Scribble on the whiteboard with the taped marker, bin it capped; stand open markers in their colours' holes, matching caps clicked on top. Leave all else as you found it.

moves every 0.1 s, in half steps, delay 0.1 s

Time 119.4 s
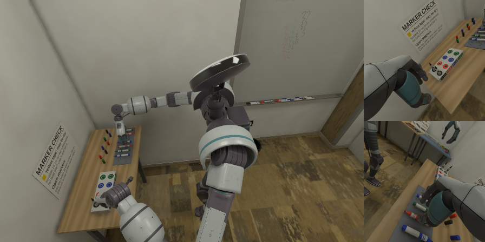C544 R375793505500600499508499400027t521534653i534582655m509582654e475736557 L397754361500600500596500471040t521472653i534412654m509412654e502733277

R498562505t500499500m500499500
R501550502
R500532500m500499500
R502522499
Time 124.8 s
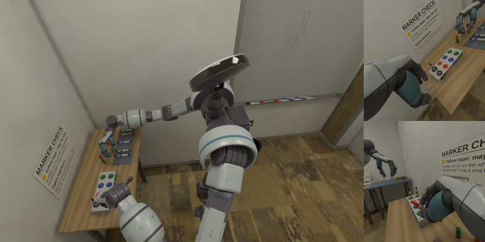C544 R362777459536566434436465431010t521545653i534575654m509575655e466750535 L397754361500600500596500471040t521472653i534412654m509412654e502733277

R484502427479524478500
R486502426479524480500
R486502426479524480500
R486500426479524478500e518534463
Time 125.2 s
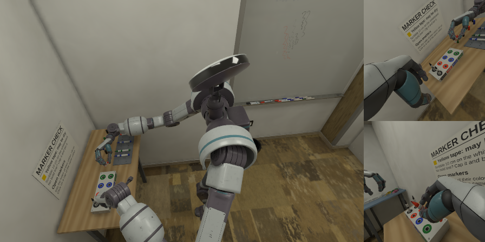C544 R359777442533548419420468448010t521545653i534575654m509575655e469758526 L397754361500600500596500471040t521472653i534412654m509412654e502733277

R485500424479524478500e520532462
R485502424479524478500
R485500424479524478500
R487504423479524478500
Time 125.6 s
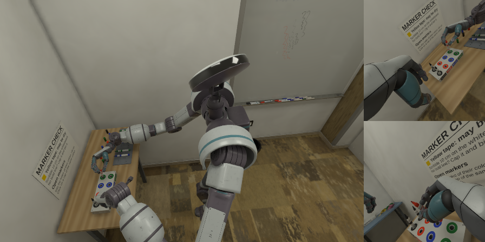C544 R355775426525529408408477467010t521545653i534575654m509575655e472765517 L397754361500600500596500471040t521472653i534412654m509412654e502733277

R487504423479524478500
R488510425479524478500
R489522429481524479500e525530447
R493536438481524479500e529528448
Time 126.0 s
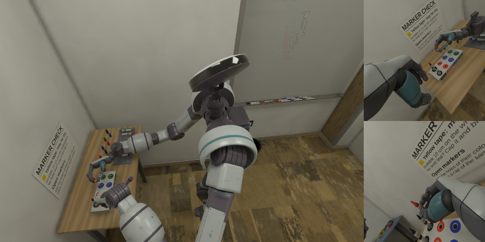C544 R351776409513510401402489486010t521545653i534575654m509575655e476771505 L397754361500600500596500471040t521472653i534412654m509412654e502733277

R496540463485520484500
R499532487489514489500
R502522499
hold
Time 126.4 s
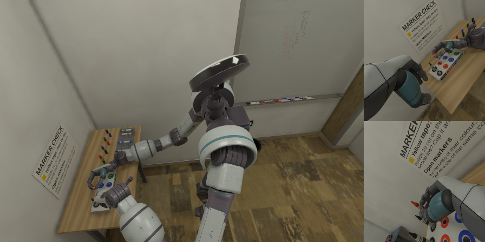C544 R350783403501500400400500499010t521545653i534575654m509575655e482776496 L397754361500600500596500471040t521472653i534412654m509412654e502733277

hold
hold
hold
hold
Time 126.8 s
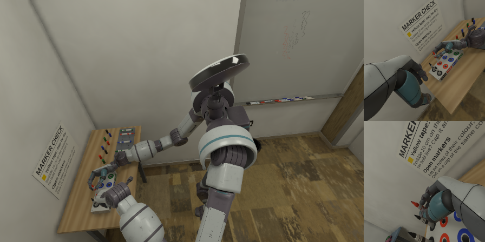C544 R350783403501500400400500499010t521545653i534575654m509575655e482777495 L397754361500600500596500471040t521472653i534412654m509412654e502733277

hold
R498500501503500501500
R498504501
R500508500
R501512497
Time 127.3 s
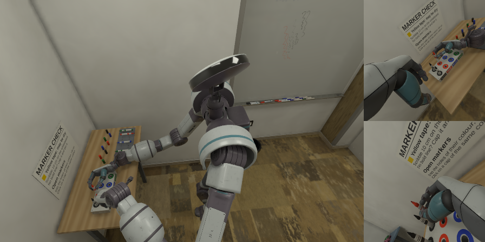C544 R350784403501501400400499499010t521545653i534575654m509575655e482776495 L397754361500600500596500471040t521472653i534412654m509412654e502733277

R499510498
R500510500
R500512500
R500518500
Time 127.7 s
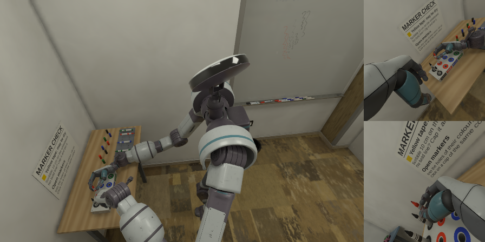C544 R350786403501501400400499499010t521545653i534575654m509575655e482777494 L397754361500600500596500471040t521472653i534412654m509412654e502733277

R500522500
R502524499506500500500
R500524500515500500500
R499518503515500500500
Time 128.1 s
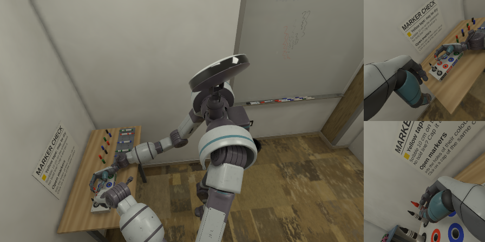C544 R350791402501504400400499499010t521545653i534575654m509575655e482777492 L397754361500600500596500471040t521472653i534412654m509412654e502733277

R501514502511500500500
Rt501505498m501498499
R499504498t500502500
Ri499498500
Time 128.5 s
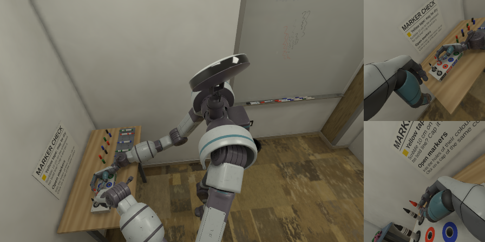C544 R350794403501511401400499499004t523549652i534574654m509573654e481776495 L397754361500600500596500471040t521472653i534412654m509412654e502733277

Rt499501500
hold
Rt500500499i500500499
Rm500501500
Rt500499500i501501500
Rt500499500i501501500m500502500
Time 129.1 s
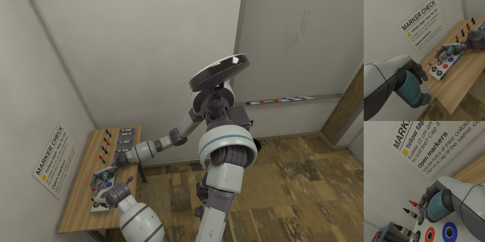C544 R350794403501511401400499499005t523548652i533574653m509573653e481776495 L397754361500600500596500471040t521472653i534412654m509412654e502733277

Rt500498500i500502500m500502500
Rt500496500i500504500m500504500
Rt499489501i500509501m500507501
Rt499484501i500510501m500508501
Rt499489501i500506501m500505501
